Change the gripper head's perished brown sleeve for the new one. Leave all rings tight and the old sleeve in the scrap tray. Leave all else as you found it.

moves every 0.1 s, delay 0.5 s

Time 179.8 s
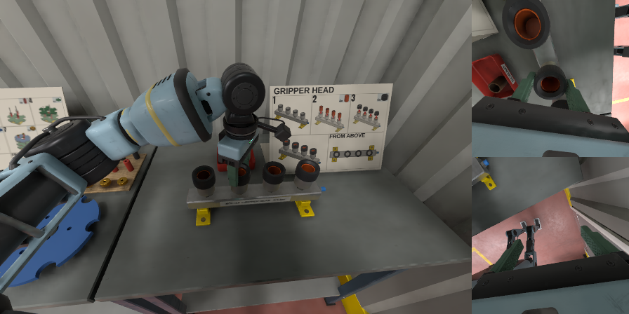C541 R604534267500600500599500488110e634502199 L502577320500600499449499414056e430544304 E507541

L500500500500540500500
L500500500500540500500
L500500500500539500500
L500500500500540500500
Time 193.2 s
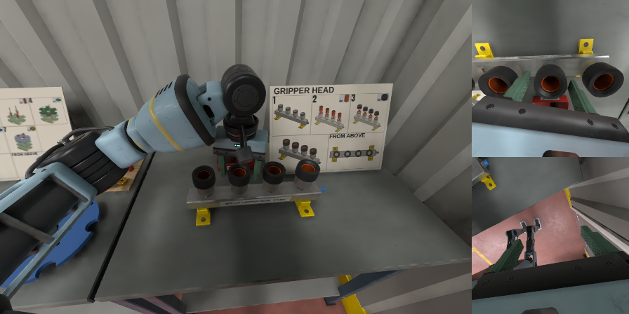C541 R604534267500600500599500488110e634502199 L501577320499600500402499518071e432549304 E507541

L500500500500470500500
L500500500500469500500
L500500500500469500500
L500500500500470500500
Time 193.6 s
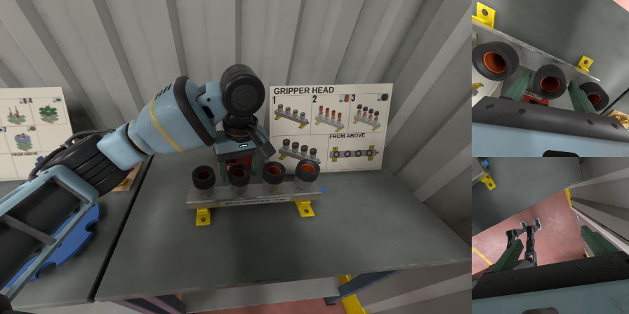C541 R604534267500600500599500488110e634502199 L501577320499600500406499466071e432551303 E507541

L501500500499470500500
L501500500499469500500
L500501500500469500500
L500501500500469500500
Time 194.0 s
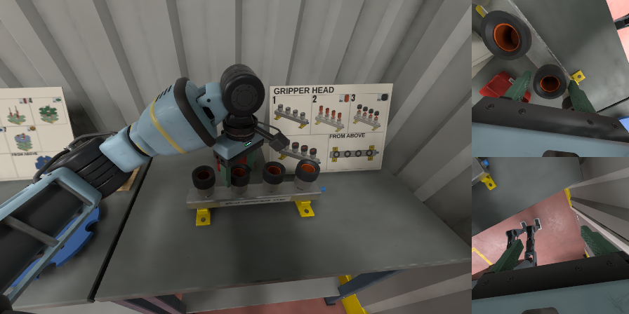C541 R604534267500600500599500488110e634502199 L501577320500600499431499428071e433553303 E507541

L500500500500470500500
L500499500500470501500
L500500500500470501500
L500500500500469500500
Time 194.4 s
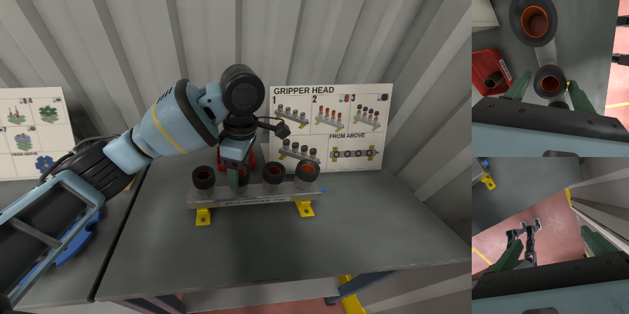C541 R604534267500600500599500488110e634502199 L502577320500600498465499406071e434554303 E507541

L500500500500469500500
L499500500500469500500
L500500500500477500500
L500500500500489500500
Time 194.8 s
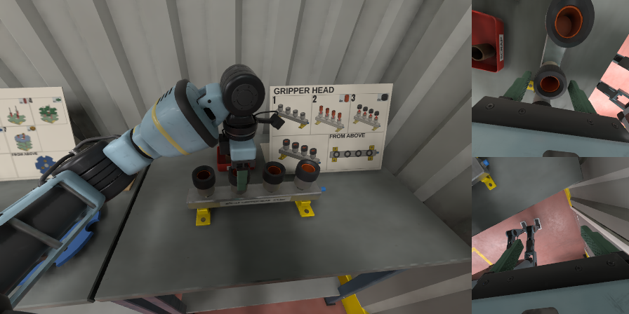C541 R604534267500600500599500488110e634502199 L502577320500600499517499401071e434554303 E507541

hold
hold
L500500501
hold
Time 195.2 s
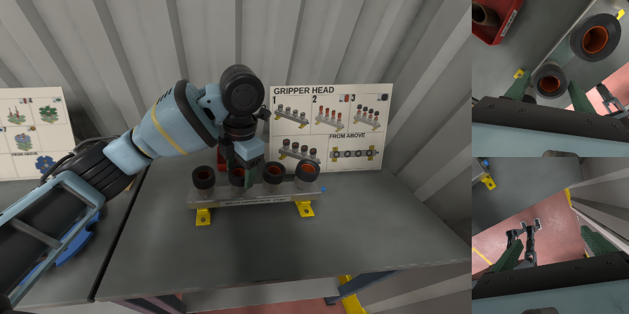C541 R604534267500600500599500488110e634502199 L502577320500600499559499419071e434555303 E507541

hold
hold
L500500500500500500492
hold
L500500500500500500492
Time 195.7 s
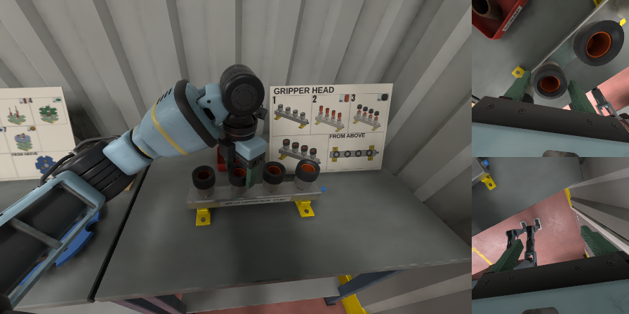C541 R604534267500600500599500488110e634502199 L502577320501600499563499422071e434555303 E507541

hold
L500500500500500500492
hold
L500500500500500500492
hold
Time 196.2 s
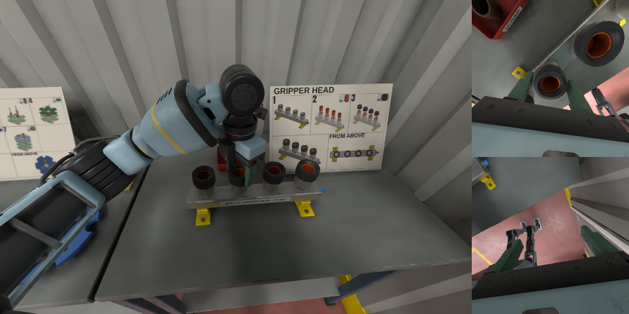C541 R604534267500600500599500488110e634502199 L502577321501600499562499422063e434555303 E507541

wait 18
L500500500500509500500
L500500500500525500500
L500500500500535500500
L500500500500539500500
L500500500500539500500
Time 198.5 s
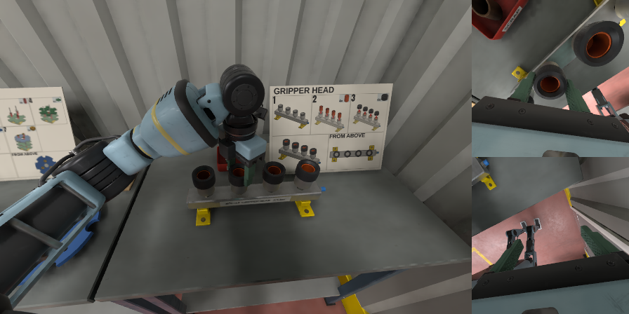C541 R604534267500600500599500488110e634502199 L502577320501600499562499422056e434555303 E507541

L500500500500540500500
L500500500500540500500
L500500500500539500500
L500500500500539500500
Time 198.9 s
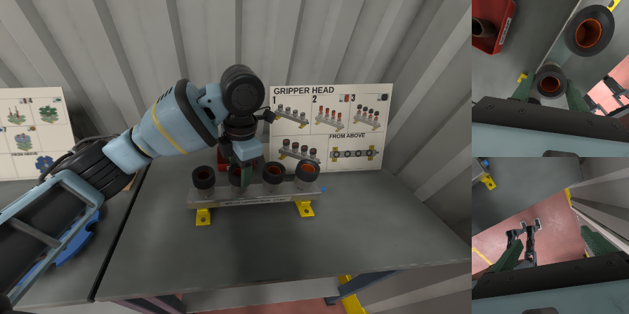C541 R604534267500600500599500488110e634502199 L502577320500600499535499406056e434554303 E507541

L500500500500539500500
L500500500500540500500
L500500500500540500500
L500500500500540500500
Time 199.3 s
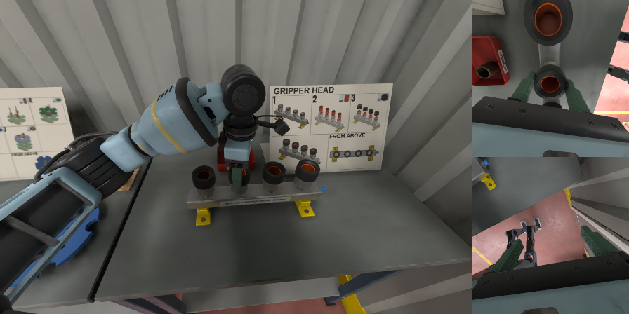C541 R604534267500600500599500488110e634502199 L502577320499600499476499403056e433552303 E507541

L500500500500539500500
L500500500500539500500
L500500500500540500500
L500500500500540500500
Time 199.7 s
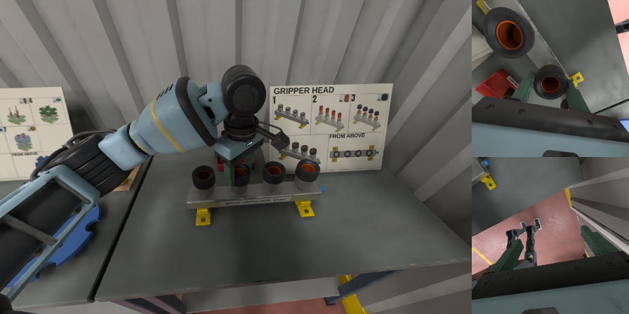C541 R604534267500600500599500488110e634502199 L502577320499600499431499427056e433551303 E507541

L500500500500540500500
L500500500500540500500
L500500500500540500500
L500500500500540500500
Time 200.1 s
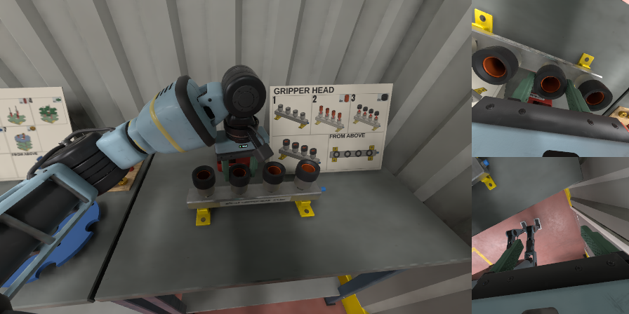C541 R604534267500600500599500488110e634502199 L501577320499600500401499486056e432550303 E507541

L500500500500532500500
L500500500500516500500
hold
hold
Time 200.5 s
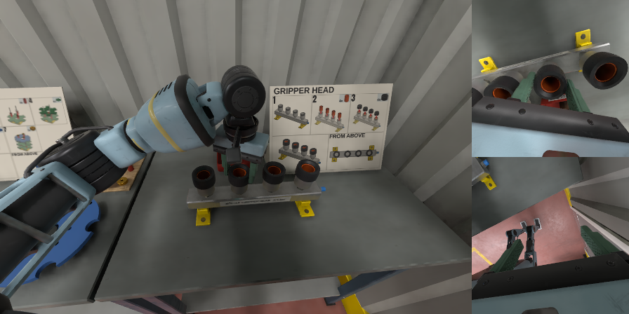C541 R604534267500600500599500488110e634502199 L501577320499600501411499545056e431549304 E507541

L500500500500500500515
hold
hold
hold
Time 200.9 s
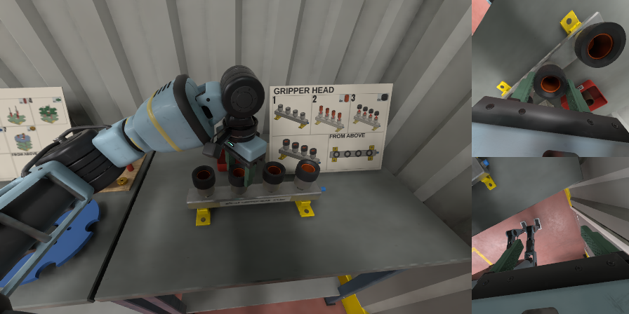C541 R604534267500600500599500488110e634502199 L501577321500600501436499577056e431549304 E507541

hold
hold
hold
hold
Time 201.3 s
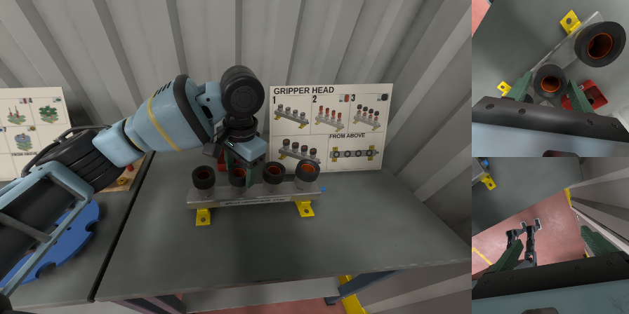C541 R604534267500600500599500488110e634502199 L501577321500600501436499577071e431549304 E507541

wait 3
L500500500500493500500
L500500500500481500500
L500500500500472500500
L500500500500469500500
L500500500500469500500
L500500500500470500500
L500500500500469500500
